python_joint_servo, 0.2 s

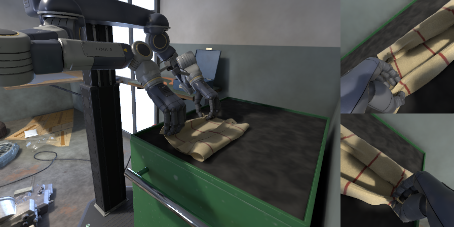R joints 38 81 -97 119 41 -79 87, 443 -76 995, 1 9 -100, 100 0 1, 0, tips 16 45 121, 21 57 125, 4 54 123, -12 51 121, -28 53 109. L joints 59 42 -89 127 19 -89 51, 422 138 973, 5 -7 -100, -100 0 -5, 20, tips 16 -33 121, 20 -67 124, 4 -71 124, -12 -70 121, -27 -73 109. Torso joints 629. Base. Camera 771 -475 1233, -61 71 -34, 75 66 3
right.servo_j([0.668, 1.411, -1.693, 2.078, 0.723, -1.385, 1.519])
right.gripper.move(0.000)
right.move_thumb(0.016, 0.045, 0.121)
right.move_index(0.021, 0.057, 0.125)
right.move_middle(0.004, 0.054, 0.123)
right.move_ring(-0.012, 0.051, 0.121)
right.move_little(-0.028, 0.053, 0.109)
left.servo_j([1.038, 0.740, -1.558, 2.211, 0.323, -1.560, 0.886])
left.gripper.move(0.020)
left.move_thumb(0.016, -0.033, 0.121)
left.move_index(0.020, -0.067, 0.124)
left.move_middle(0.004, -0.071, 0.124)
left.move_ring(-0.012, -0.070, 0.121)
left.move_little(-0.027, -0.073, 0.109)
torso.move(0.629)
base.move(0.000, 0.000, 0.000)

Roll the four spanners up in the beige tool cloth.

right.servo_j([0.668, 1.412, -1.691, 2.080, 0.724, -1.387, 1.520])
right.move_thumb(0.017, 0.056, 0.116)
right.move_index(0.021, 0.047, 0.121)
right.move_middle(0.004, 0.052, 0.122)
left.servo_j([1.034, 0.740, -1.555, 2.202, 0.320, -1.551, 0.883])
left.gripper.move(0.005)
left.move_thumb(0.017, -0.044, 0.118)
left.move_index(0.020, -0.060, 0.122)
left.move_middle(0.004, -0.065, 0.123)
left.move_ring(-0.012, -0.067, 0.121)
left.move_little(-0.027, -0.068, 0.109)
